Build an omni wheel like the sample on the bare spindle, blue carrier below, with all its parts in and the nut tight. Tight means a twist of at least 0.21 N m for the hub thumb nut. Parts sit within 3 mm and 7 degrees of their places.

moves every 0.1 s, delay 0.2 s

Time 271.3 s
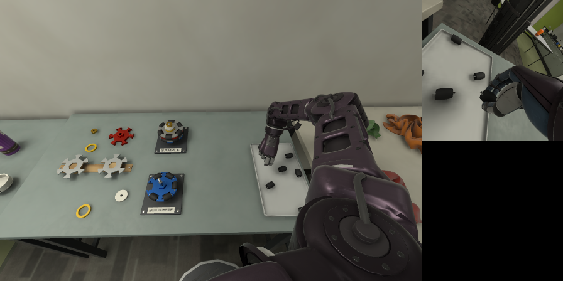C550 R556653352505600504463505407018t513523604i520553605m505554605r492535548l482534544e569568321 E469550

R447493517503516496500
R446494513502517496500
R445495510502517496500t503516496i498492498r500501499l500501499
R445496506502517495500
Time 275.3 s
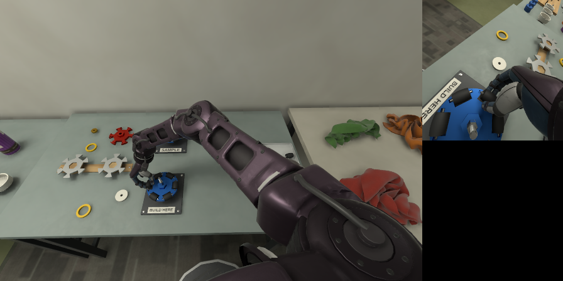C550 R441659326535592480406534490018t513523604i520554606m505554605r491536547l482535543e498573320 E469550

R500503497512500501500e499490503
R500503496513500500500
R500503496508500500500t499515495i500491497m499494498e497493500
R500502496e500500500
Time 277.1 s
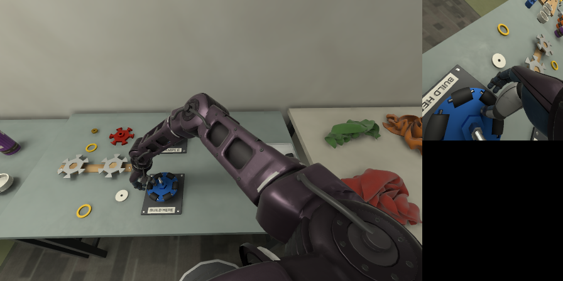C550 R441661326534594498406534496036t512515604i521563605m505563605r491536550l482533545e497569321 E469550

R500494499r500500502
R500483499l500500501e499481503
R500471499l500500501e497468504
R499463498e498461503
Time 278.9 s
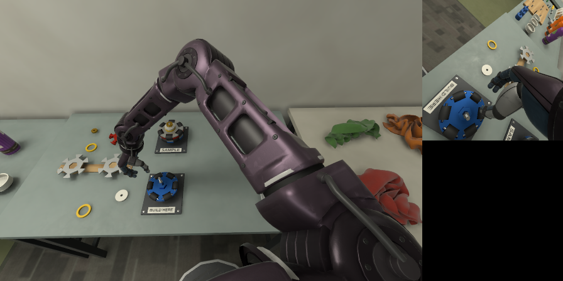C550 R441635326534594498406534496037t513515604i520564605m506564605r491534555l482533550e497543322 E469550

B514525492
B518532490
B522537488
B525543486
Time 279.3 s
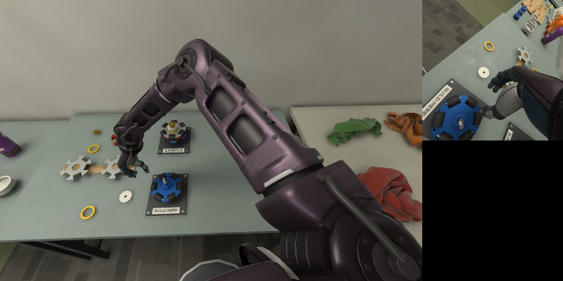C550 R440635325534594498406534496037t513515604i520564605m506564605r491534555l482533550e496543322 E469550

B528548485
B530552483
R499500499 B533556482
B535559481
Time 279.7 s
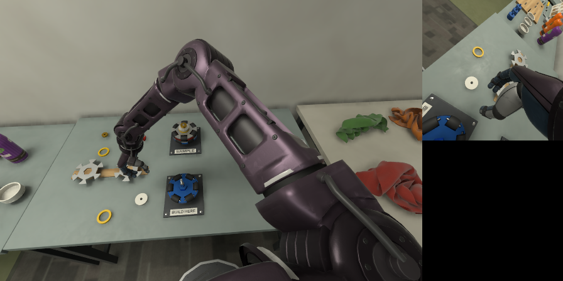C550 R440635325534594498406534496037t513515604i520564605m506564605r491534555l482533550e497543322 E469550

B536561480
B537562480
B536561480
B536560480
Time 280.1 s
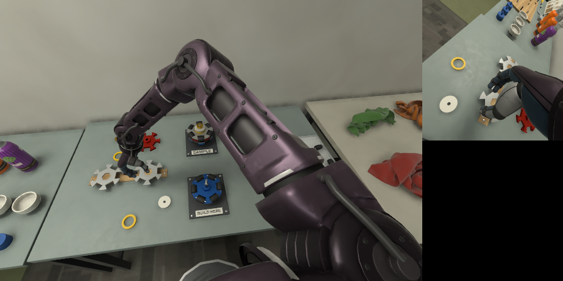C550 R441635325534594498406534496037t513515604i520564605m506564605r491534555l482533550e494543322 E469550

B535560481
B533556482
B531553483
B529549484
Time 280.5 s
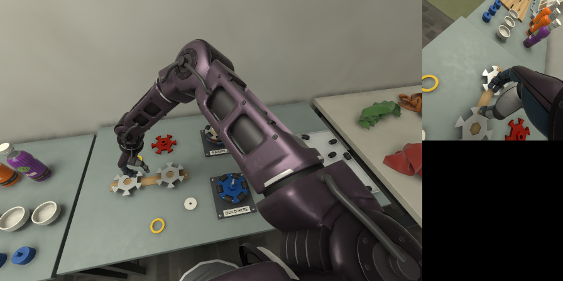C550 R441635326534594498406534496037t513515604i520564605m506564605r491534555l482533550e497543322 E469550

B526545486
B523539487
B519533489
B516527491
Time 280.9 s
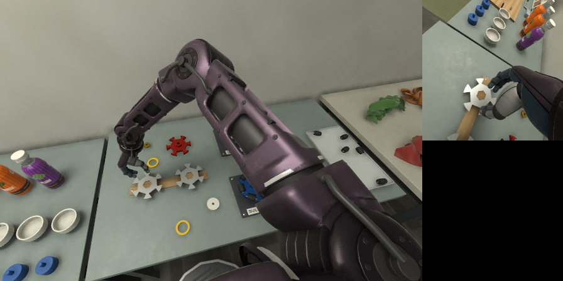C550 R441635325535594498406534496037t513515604i520564605m506564605r491534555l482533550e498543322 E469550

B511519494
B507513496
hold
hold
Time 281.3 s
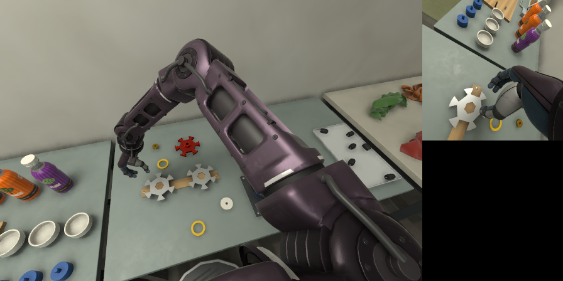C550 R441635325535594498406535496037t513515604i520564605m506564605r491534555l482533550e498543322 E469550

hold
hold
hold
hold
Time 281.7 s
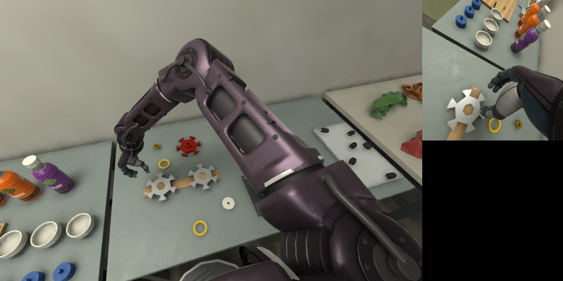C550 R441635325534594498406534496037t513515604i520564605m506564605r491534555l482533550e497543322 E469550

hold
hold
R506510500500496505500t500495500i500505500m500505500
R512521501501493511500t500484500i500517500m500517500
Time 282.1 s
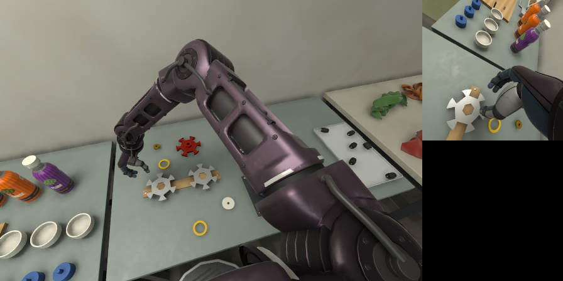C550 R441635326534594498406534496037t513515604i520564605m506564605r491534555l482533550e497543322 E469550

R517532501500491513500t500476499i499522499m500525500
R518537500500491513500
R516539500499491513500t500488498
R513536499499491513500i500504500
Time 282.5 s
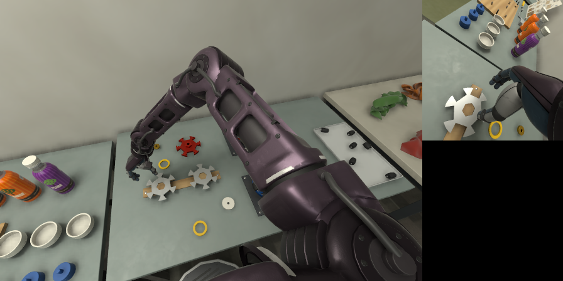C550 R444643326523597501403523488065t513501605i520579606m506579606r491534555l482533550e504549326 E469550

R511529500499492512500i501503500
R507520500499494509500
R504510500500497505500
R501503499
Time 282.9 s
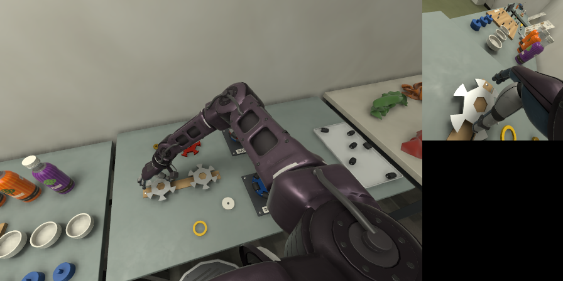C550 R450659326504600500403504475081t513489603i520589604m506589605r491534555l482533550e519570328 E469550

R499500499
hold
R500500499
R501503500
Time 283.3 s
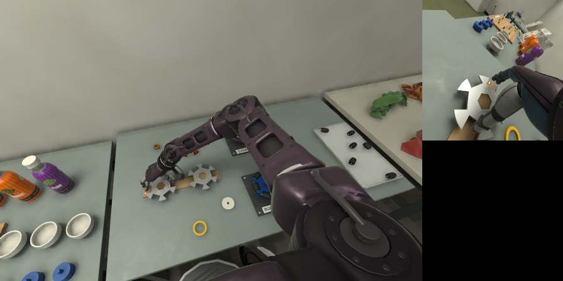C550 R450661327500600500404500473081t513489603i520588605m506589605r491534555l482533550e522575328 E469550

R501508502
R501509501
R500508499
R500505499
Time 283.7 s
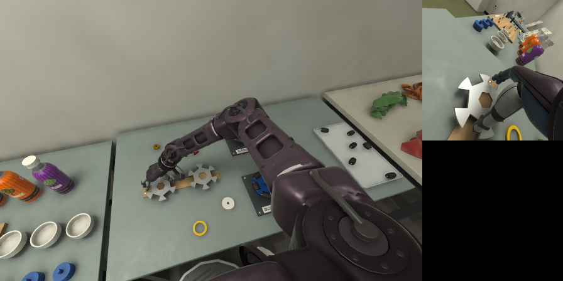C550 R451663328500600500404500473081t513489603i520588605m506589605r491534555l482533550e523577327 E469550

R500503499
R500501499
hold
hold
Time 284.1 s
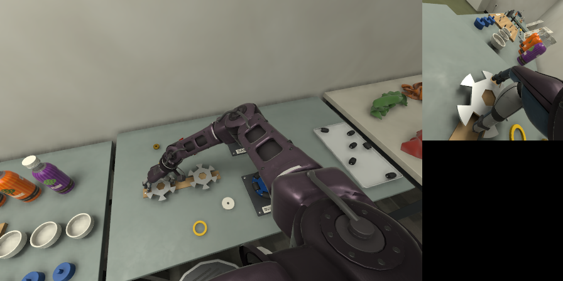C550 R451666328500600500404500473081t513489603i520588605m506589605r491534555l482533550e522580326 E469550

hold
hold
R499500499500499501500
hold
hold
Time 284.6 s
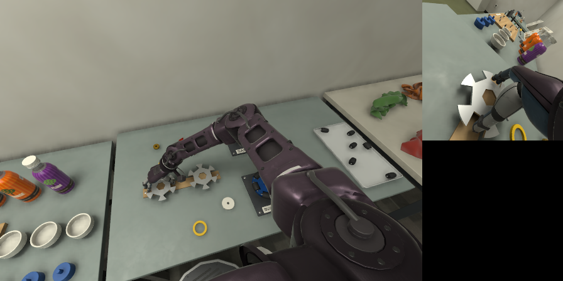C550 R451666328500600500404500473081t513489603i520588605m506589605r491534555l482533550e522580326 E469550

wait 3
Rt500510502i500495501m500495500
Ri500495501
Rt500509501i500495500m500495500
Rt500505500i500502499m500495500
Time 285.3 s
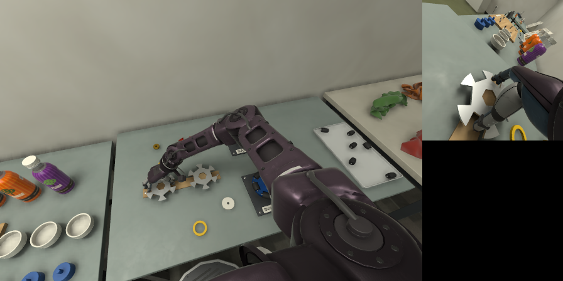C550 R451666328499600500404499472080t513493604i520585606m506587605r491534555l482533550e523581326 E469550

Rt500499500i500505498m500495500
Rm500495500
Rm500495500
Rt500502500m500499500
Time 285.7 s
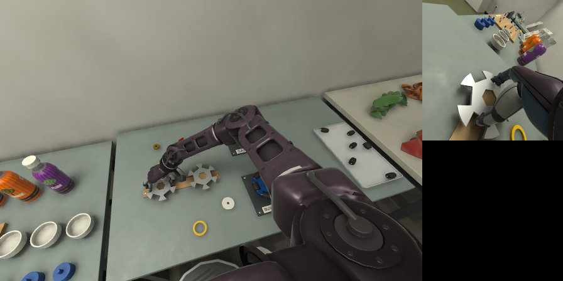C550 R451666328499600500404499472073t513497604i520583606m506581605r491534555l482533550e523581326 E469550

Rt500510501i499500500m500497500l500500499
Rt500519501i500496501m500493500r500500498l501500498
Rt500523501i500493502m500489500
R499495499m500488499r500500498l501500498
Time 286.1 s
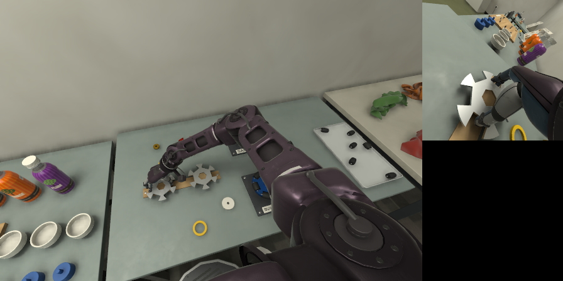C550 R451666328499600500404499472071t513498605i519583606m505580605r491534555l482533550e523581326 E469550

R499486499t501521500i500493501m500486499r500500498l501500498
R500483499i499492501r500500498
R500488499r500500498l500500498
Rm499486499r500500498l500500498
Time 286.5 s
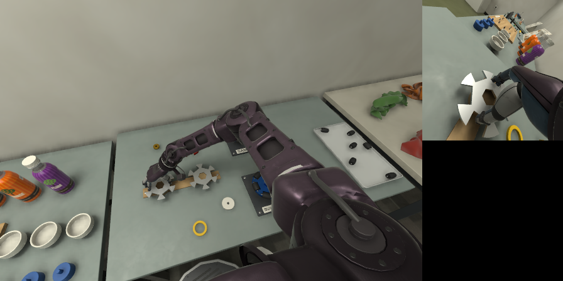C550 R451663328499600500404499472068t513500605i520582607m506580605r491534552l483533547e523579327 E469550

hold
Rr500500498l500501498
R504496498500499500500
R514489498500497500500
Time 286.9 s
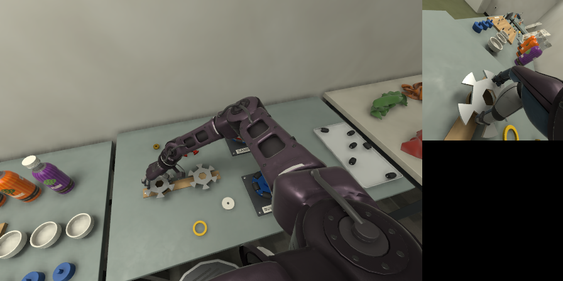C550 R451661328499600500404499472068t513500605i519581606m505580605r492534550l482533545e523576328 E469550

R528482499500494500500t499520500i500493501r500501498l500501499
R541479500501492500500
R550479499501489500500
R553479499500487500500
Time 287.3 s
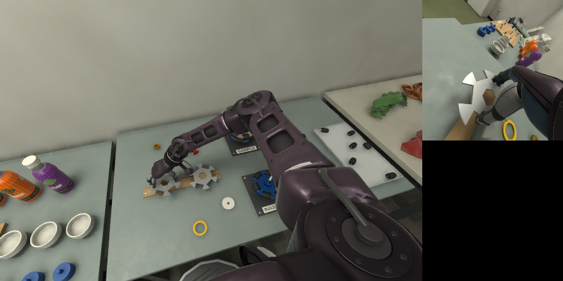C550 R459656328499600500406499466068t513500605i519581606m505580605r492534548l482534543e530573329 E469550

R554480500500485500500
R554481499500483500500
R554482499500482500500
R555484499500481500500
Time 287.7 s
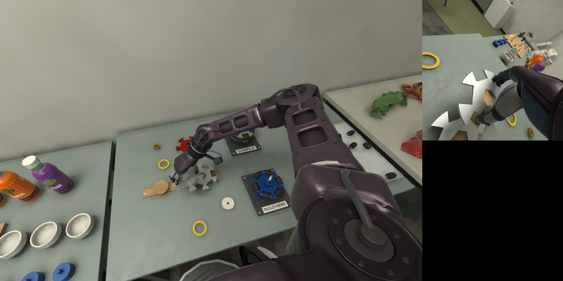C550 R481648328498600501414499449068t513500605i519581606m505580605r492535548l482534543e550567328 E469550

R556485499501480500500
R556484499501480500500
R557485499500480500500
R558486499500480500500
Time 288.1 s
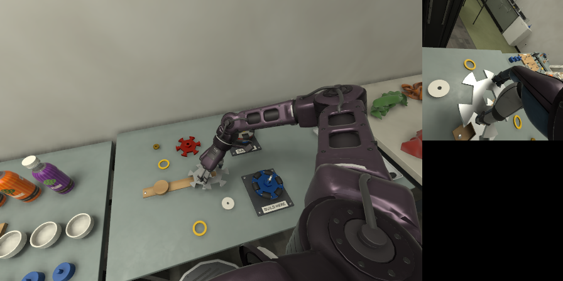C550 R505641328497600502431500427068t513500605i519581606m505580605r492535548l482534543e568564322 E469550

R556488500500482500500
R555491501500483499500
R554495501500484499500
R554500500500486500500
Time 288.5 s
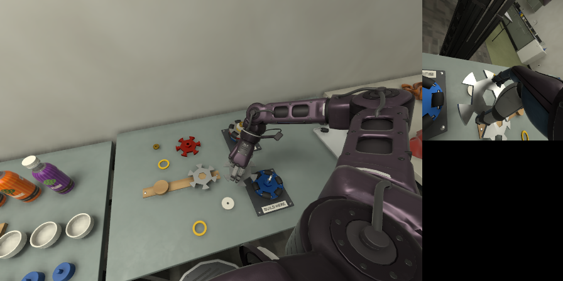C550 R532635329495600502456500410068t513500605i519581606m505580605r492535548l482534543e583559313 E469550

R550507500500488500500
R539516500500491499500
R524526500500494499500
R511536501500496499500
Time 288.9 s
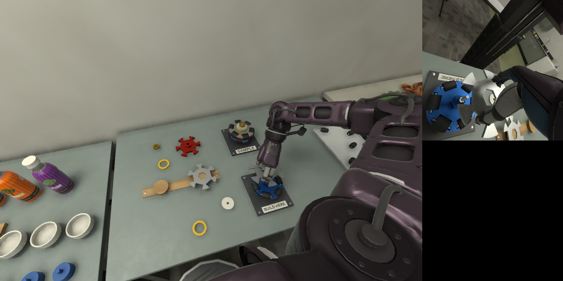C550 R552638329494600501473500404068t513500605i519581606m505580605r492535548l482534543e589559307 E469550

R503539500
R500533499
R500522499e490507507
R500509499e494502505
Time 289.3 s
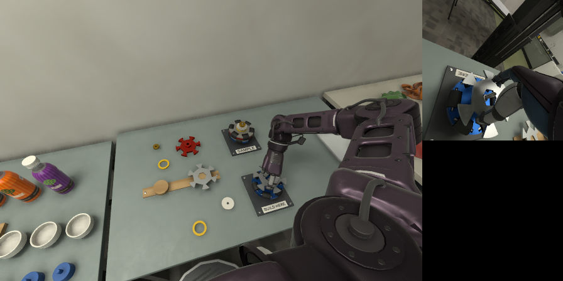C550 R555652329495600500476499403068t513500605i519581606m505580605r492535548l482534543e585563310 E469550

R500501499
hold
hold
R499500498501500501500
R500501498501500503500
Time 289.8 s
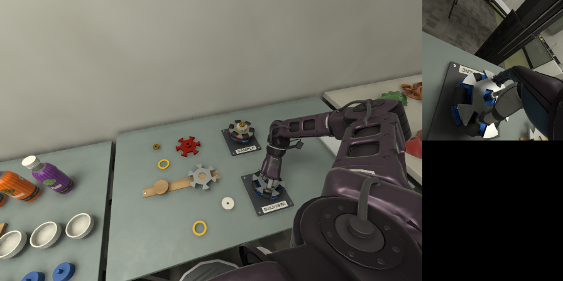C550 R555656329495600501476500403068t513500605i519581606m505580605r492535548l482534543e582565313 E469550

R500502498
R500502499
R499503499
R499503499
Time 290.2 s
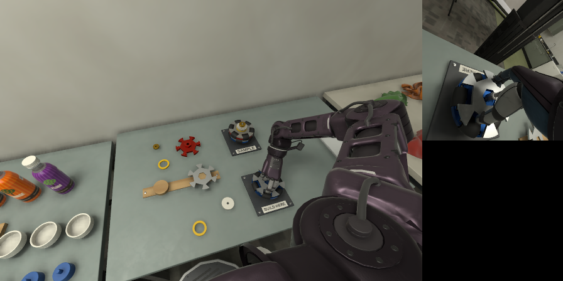C550 R555657329493600502476500403068t513500605i519581606m505580605r492535548l482534543e583565312 E469550

hold
hold
Rt498520500m501486499r500501499l500501500
R499502500
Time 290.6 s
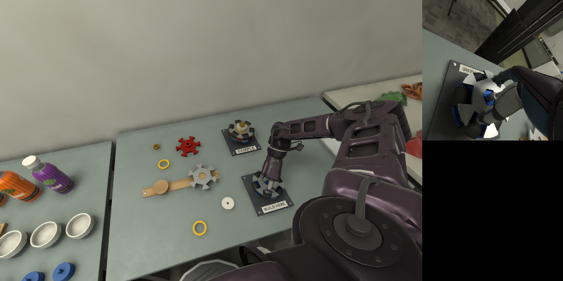C550 R555657329492600501476500403068t513500605i519581606m505580605r492535548l482534543e582566313 E469550

R499501501
hold
hold
Rt501520500m499486499
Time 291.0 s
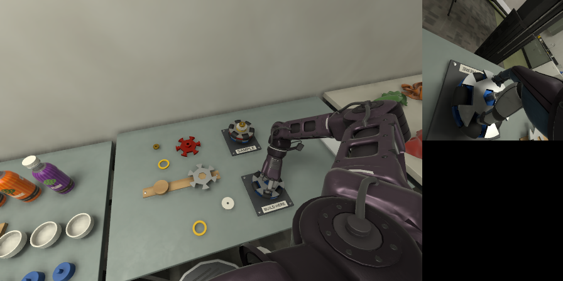C550 R555657329492600501476499403068t511500605i519581606m506580605r492536547l482535543e582566313 E469550

hold
hold
hold
R499499499500502500500
